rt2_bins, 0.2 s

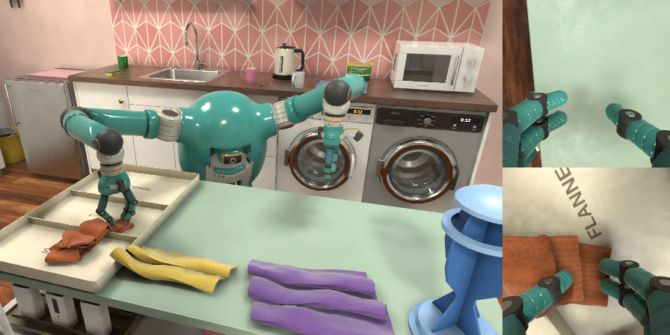R 503 -401 830, 1 -3 -100, -58 82 -3, 26, tips 0 -22 145, 12 21 146, -12 22 147. L 577 218 954, -3 1 -100, 86 -50 -3, 38, tips 0 28 145, 12 -27 147, -12 -27 147. Base. Camera 1489 -248 1408, -89 22 -41, 24 97 1

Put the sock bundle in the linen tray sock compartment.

0 127 128 122 128 128 128 202 128 128 128 128 128 128 128 128 128 128 128 128 128 128 128 179 128 128 128 128 128 128 128 128 128 128 128 128
